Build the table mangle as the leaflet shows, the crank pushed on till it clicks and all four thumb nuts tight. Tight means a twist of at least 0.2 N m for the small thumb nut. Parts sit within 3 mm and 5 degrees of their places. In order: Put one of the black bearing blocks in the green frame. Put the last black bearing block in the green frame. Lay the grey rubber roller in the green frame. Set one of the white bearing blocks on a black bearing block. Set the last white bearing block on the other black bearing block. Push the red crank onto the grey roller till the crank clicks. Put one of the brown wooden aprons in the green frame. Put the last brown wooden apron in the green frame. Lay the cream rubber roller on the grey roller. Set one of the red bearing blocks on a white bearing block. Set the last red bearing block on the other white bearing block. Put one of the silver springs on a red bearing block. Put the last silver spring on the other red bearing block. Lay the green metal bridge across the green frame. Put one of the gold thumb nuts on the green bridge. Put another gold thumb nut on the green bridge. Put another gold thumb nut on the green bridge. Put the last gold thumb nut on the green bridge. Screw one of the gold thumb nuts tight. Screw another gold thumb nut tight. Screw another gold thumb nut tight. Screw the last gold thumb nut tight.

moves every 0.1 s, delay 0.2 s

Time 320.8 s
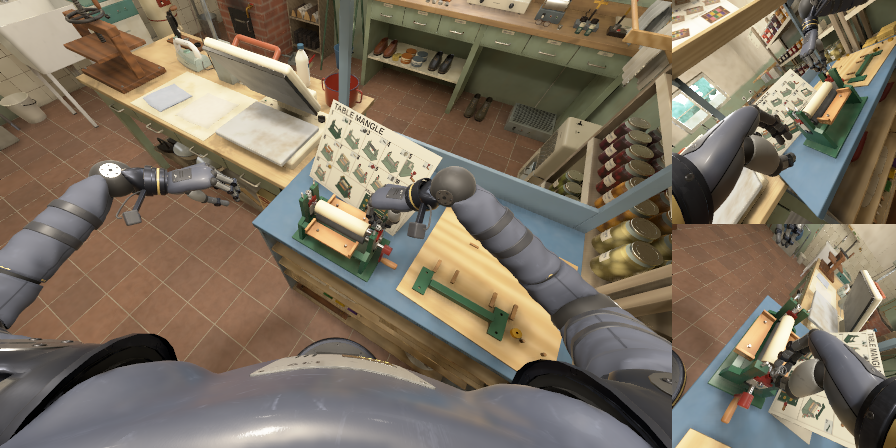C559 R525632333499600502416498554008t515534624i524557625m506557625r490543556l478542550e602606267 L428623347541590515415543469020t515470625i524436626m507436626r490460566l478461559e369587259

R500506500
R500506500
R500506500
hold
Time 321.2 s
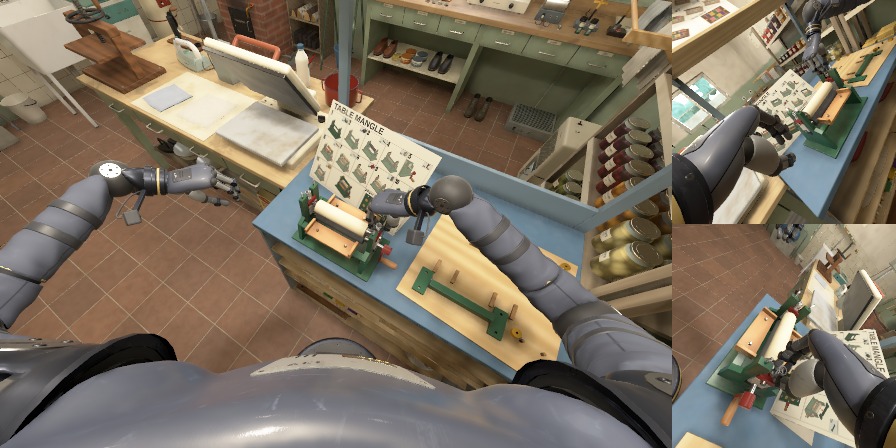C559 R525636333499600504416497555008t515534624i524557625m506557625r490543556l478542550e602607265 L428623347541590515415543469020t515470625i524436626m507436626r490460566l478461559e369587259

hold
hold
hold
R501500499t500506498i499496499m500497499
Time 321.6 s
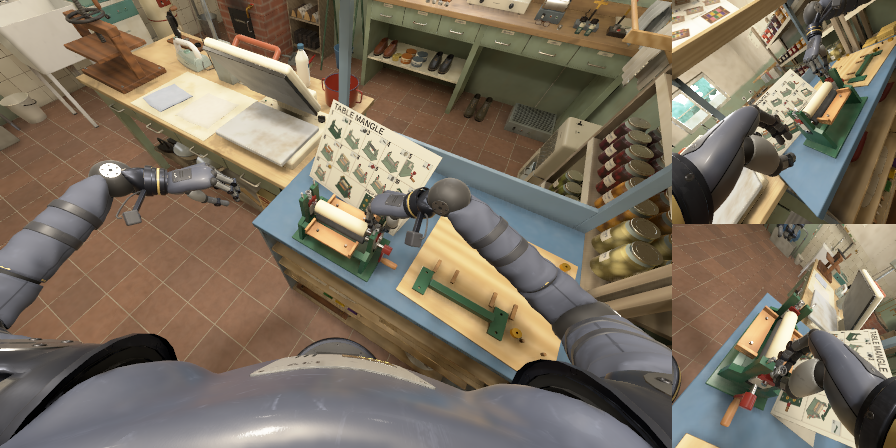C559 R525637333499600504416497555008t515534624i524557625m506558625r490543556l478542550e602607265 L428623347541590515415543469020t515470625i524436626m507436626r490460566l478461559e369587259

R501499499t500499500i500499500m500499500
Rt500498500i500501500m500501500
R501499500t500497500i500503500m500503500
R500495500t500497500i500504500m500504500
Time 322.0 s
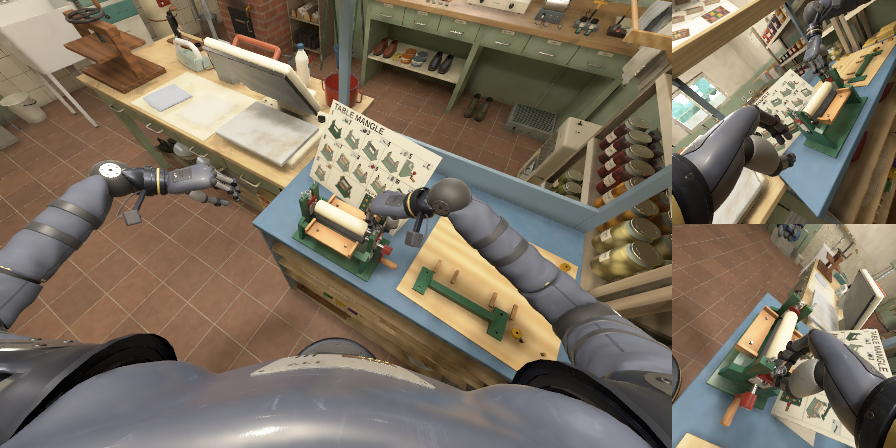C559 R525637333499600504416497555011t515532624i524558625m506559626r490543556l478542550e602607265 L428623347541590515415543469020t515470625i524436626m507436626r490460566l478461559e369587259

R500490500t500493500i500509500m500509500r500499502l500499501
R500484500t500495500i500508500r500496504l501498505
R500481500t500496500r500499505l500499504
R500481500i499502500r500497505l501498504
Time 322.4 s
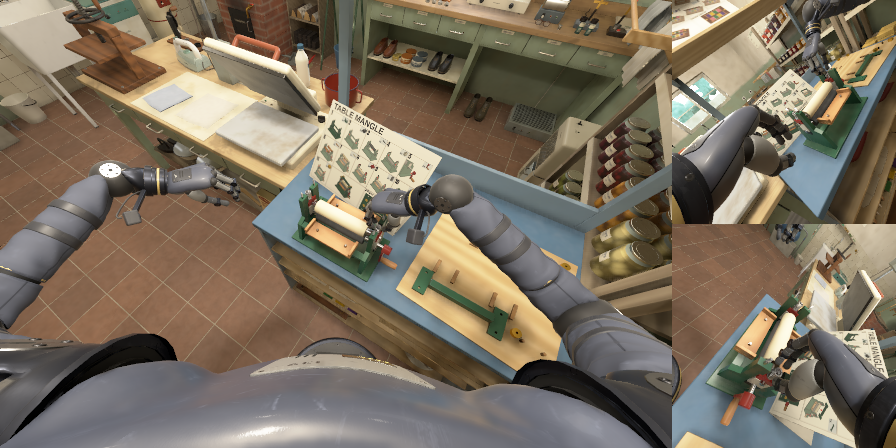C559 R525633333499600504416497555025t515527624i524566625m506567626r490542558l478541552e602606267 L428623347541590515415543469020t515470625i524436626m507436626r490460566l478461559e369587259

R500483500r500500506l500499504
R500490500l501499504
hold
Rr500500502
